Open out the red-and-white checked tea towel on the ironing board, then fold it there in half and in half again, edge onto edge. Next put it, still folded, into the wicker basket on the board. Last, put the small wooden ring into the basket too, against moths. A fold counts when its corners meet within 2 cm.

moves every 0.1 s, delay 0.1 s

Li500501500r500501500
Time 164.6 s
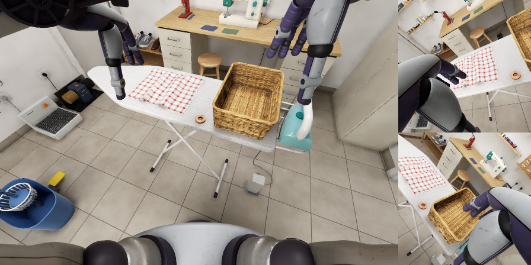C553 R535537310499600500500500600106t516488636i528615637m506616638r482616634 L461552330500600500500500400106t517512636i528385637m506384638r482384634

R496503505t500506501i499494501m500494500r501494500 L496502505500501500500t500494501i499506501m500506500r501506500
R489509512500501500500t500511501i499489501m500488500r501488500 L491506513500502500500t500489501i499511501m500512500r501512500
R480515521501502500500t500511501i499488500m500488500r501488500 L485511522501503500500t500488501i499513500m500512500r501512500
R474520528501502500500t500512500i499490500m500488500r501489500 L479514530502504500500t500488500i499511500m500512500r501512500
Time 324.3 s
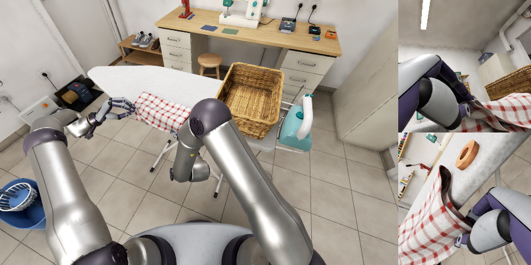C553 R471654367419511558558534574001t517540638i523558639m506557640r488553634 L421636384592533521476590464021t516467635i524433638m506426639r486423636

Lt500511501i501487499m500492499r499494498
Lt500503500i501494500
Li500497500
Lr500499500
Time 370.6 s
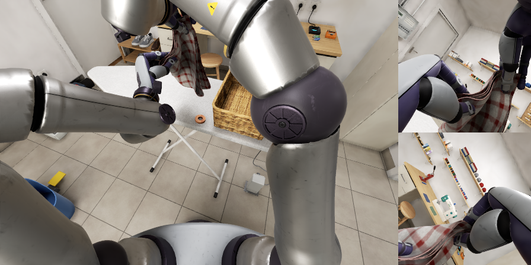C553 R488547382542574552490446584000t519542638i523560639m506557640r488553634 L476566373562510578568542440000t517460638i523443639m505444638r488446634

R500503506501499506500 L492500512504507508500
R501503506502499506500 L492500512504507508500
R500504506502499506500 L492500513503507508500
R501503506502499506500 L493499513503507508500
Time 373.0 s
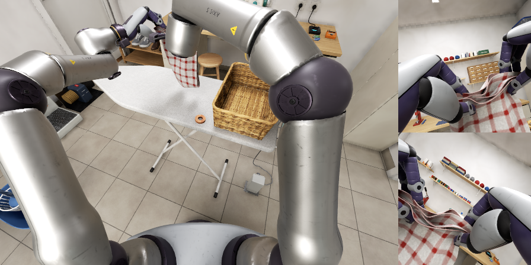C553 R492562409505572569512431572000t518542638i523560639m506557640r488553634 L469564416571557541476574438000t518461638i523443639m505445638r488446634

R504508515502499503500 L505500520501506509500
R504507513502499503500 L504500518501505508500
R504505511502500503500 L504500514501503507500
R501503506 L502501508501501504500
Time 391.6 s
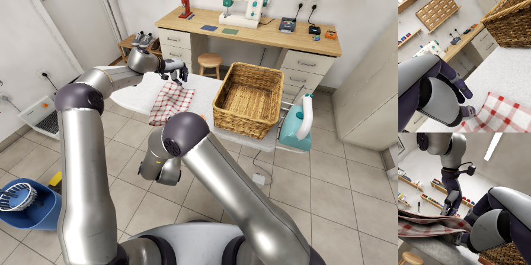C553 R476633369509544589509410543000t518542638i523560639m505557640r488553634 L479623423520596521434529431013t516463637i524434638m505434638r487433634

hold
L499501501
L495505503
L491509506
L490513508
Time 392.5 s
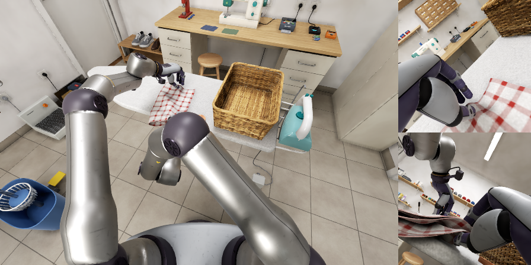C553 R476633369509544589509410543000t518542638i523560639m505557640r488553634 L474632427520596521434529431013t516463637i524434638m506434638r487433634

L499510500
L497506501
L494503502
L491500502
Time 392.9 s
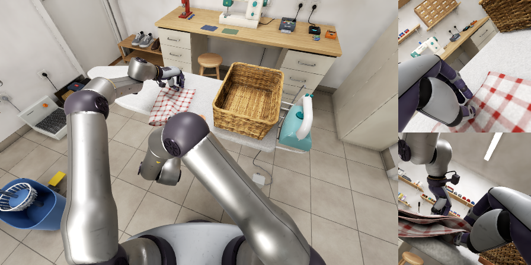C553 R476633369509544589509410543000t518542638i523560639m506557640r488553634 L473635427520596521434529431013t516463637i524434638m506434638r487433634

L489500502
L489500502
L490500502
L494500501
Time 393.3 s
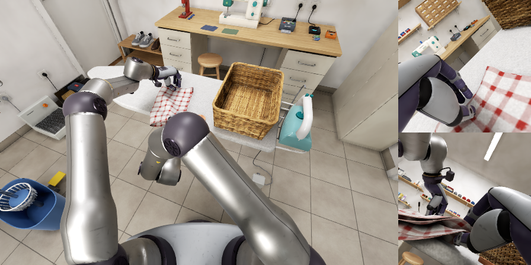C553 R476633369509544589509410543000t518542638i523560639m505557640r488553634 L468635428520596521434529431012t517463637i524434638m505434638r487433634

L497500501
hold
Lt499500499
hold
R499500502 L502500503
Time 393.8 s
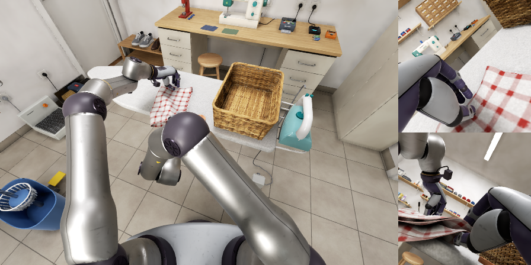C553 R476633369509544589509410543000t518542638i523560639m506557640r488553634 L468635428520596521434529431012t516462636i524434638m505434638r487433634

R499500504500501500500 L504500506500501499500
R500500506500502500500 L505500507500502499500t500500501
R500500506 L505501506
R500500505500501500500 L505500506499501500500
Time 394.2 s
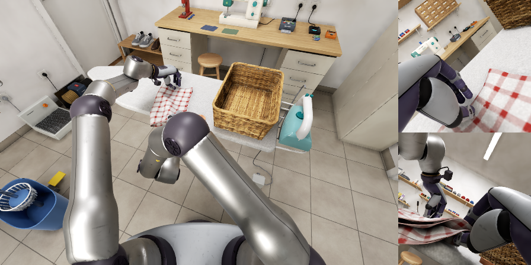C553 R476633371511544589510410543000t518542638i523560639m505557640r488553634 L469635431521596520433529432012t516463637i524434638m505434638r487433634

R499500505500501500500 L505500506
R499501505500501500500 L504501506500501500500
R500501505500501500500 L504500506
R500501504500501500500 L504500506
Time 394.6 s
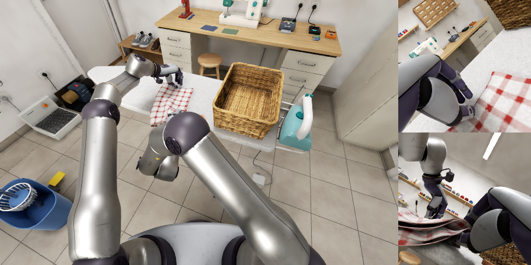C553 R476633373512544589510410543000t518542638i523560639m506557640r488553634 L471635433522596519432529432012t516463637i524434638m505434638r487433634

R500501504500501500500 L505500505
R500500504500501500500 L504500505501501501500
R500500504500501500500 L504501504
hold
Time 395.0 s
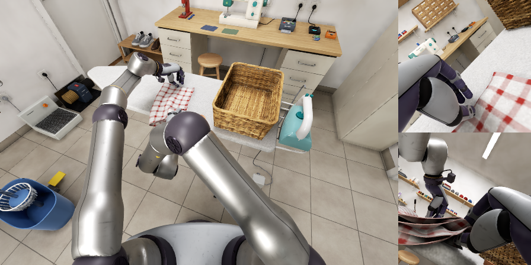C553 R476633375514544589511410543000t518542638i523560639m505557640r488553634 L473636435521596520431529433012t516463637i524434638m506434638r487433634

L501500501t501500499
hold
hold
L500499500
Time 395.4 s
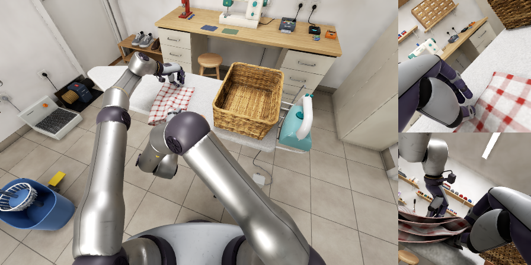C553 R476633375514544589511410543000t518542638i523560639m505557640r488553634 L473636435521596520431529433013t517463636i524434638m506434638r487433634

L498491499501499499500
L497481498502499499500
L493475496503499499500
L489476495503499498500
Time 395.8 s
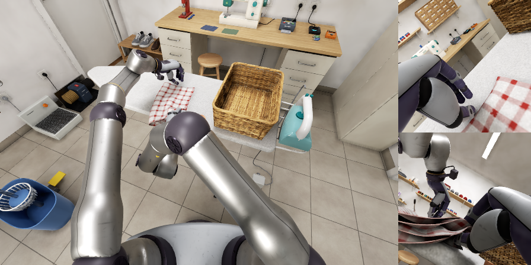C553 R476633375514544589511410543000t518542638i523560639m505557640r488553634 L472629435522595523433531433012t517463636i524434638m506434638r487433634

R499500498 L479475493503500498500t500500501
R499501496500499500500 L471475491503502499500
R499501493500498500500 L465476488502502499500
R500500492500498500500 L462477487502503498500
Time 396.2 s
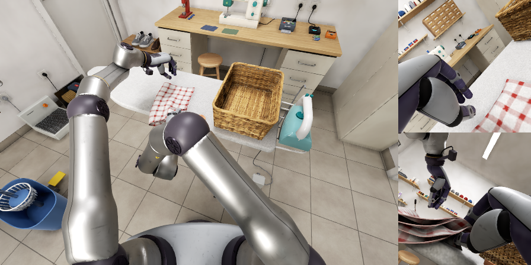C553 R475634374512544589511410543000t518542638i523560639m506557640r488553634 L461618431524593526432536436013t517463637i524434638m505434638r487433634

R500501492500498500500 L461477487503503498500
R500501492500498500500 L461478487503503499500
R500501493 L461479486503503499500
R500501495500499500500 L461482485503503499500
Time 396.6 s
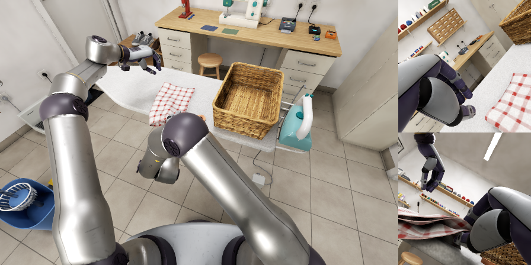C553 R475634370510544589509410543000t518542638i523560639m506557640r488553634 L444608426528591530431540441012t517463637i524434638m505434638r487433634

R499500497 L461486481502503499500
L462490478501504499500
L462493476500504499500
L462495474500504499500
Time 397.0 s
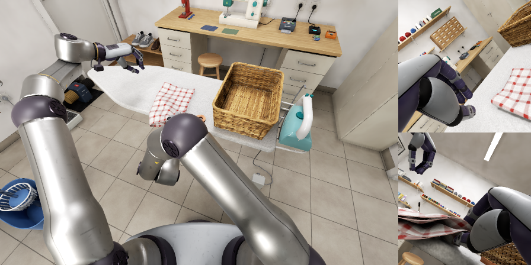C553 R475634370509544589509410543000t518542638i523560639m506557640r488553634 L427603417531590530428543445012t517463637i524434638m505434638r487433634

L462495473500504499500
L463496474500504499500
L463495474500504500500
L465496475501503500500
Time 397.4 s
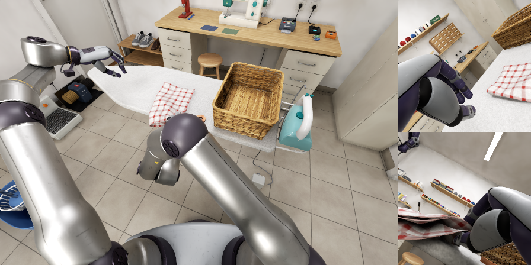C553 R475634370509544589509410543000t518542638i523560639m506557640r488553634 L411601405534589530426544450012t517463637i524434638m505434638r487433634

L471497479501502500500
L479497485501502500500
L489499493
hold
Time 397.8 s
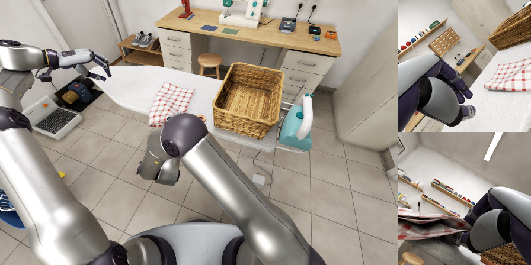C553 R475634370509544589509410543000t518542638i523560639m505557640r488553634 L401600398534589531425545453012t517463637i524434638m506434638r487433634

hold
hold
Rt504544477i498473487m500483490r500501500
Rt501526489i499488495m500498496r499513503
Rt498487500i502520501m500526500r497529504
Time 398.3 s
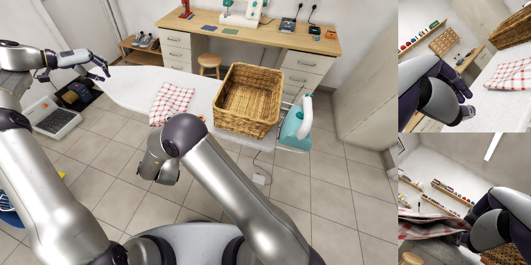C553 R475634370509544589509410543001t518542638i523561639m506558640r488556634 L401600398534589530425545453012t517463637i524434638m506434638r487433634

Rt498459500i504539500m500544499r496546500
Rt499451499i504537499m500539498
Rt500467498i502526497m500521497
Rt500489498i501510498m500508498r499508498
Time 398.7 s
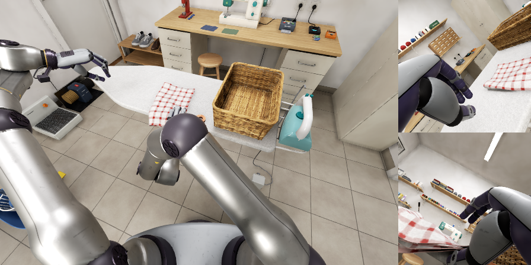C553 R475634370509544589509410543085t517500637i527601639m506602638r484601635 L401600398534589530425545453012t517463637i524434638m505434638r487433634

hold
L500500499
hold
hold
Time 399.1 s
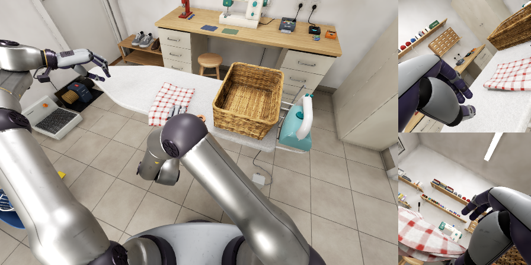C553 R475634370509544589509410543090t517498637i527604638m506605638r483605634 L401600398534589530425545453012t517463637i524434638m506434638r487433634

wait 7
R500501499
R497501496499500499500
R494501493
R493501491498500499500
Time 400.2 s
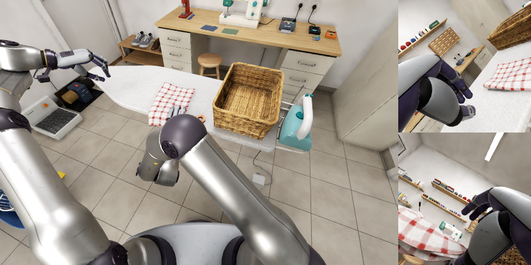C553 R473634368510544589508410544090t517498637i527604638m506605638r483605634 L401600398534589530425545453012t517463637i524434638m505434638r487433634

R493502491
R492502491498500499500
R492503491
R492502491498500499500
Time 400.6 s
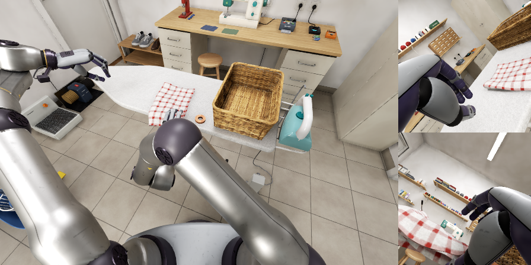C553 R470635364510546588507411546090t517498637i527604638m505605638r483605634 L401600398534589530425545453012t517463637i524434638m506434638r487433634

R493501491
R493501491498501500500
R492502491
R493502491498500499500
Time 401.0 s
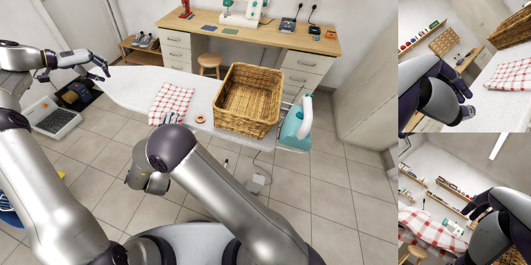C553 R467636360511549587507413548090t517498637i527604638m506605638r483605634 L401600398534589530425545453012t517463637i524434638m505434638r487433634

R494502492
R496501495499500500500
hold
hold
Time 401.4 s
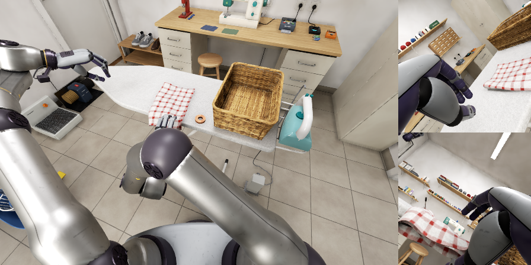C553 R465637358512550586507413550090t517498637i527604638m505605638r483605634 L401600398534589530425545453012t517463637i524434638m506434638r487433634

hold
R496506507501501500500t500495500i500505500m500505500r500505500
R492512515t500490499i501507500m500511500r499509500
R490515519501502499500t500491499r499508500
R490515519502502499500i501505499r499506500
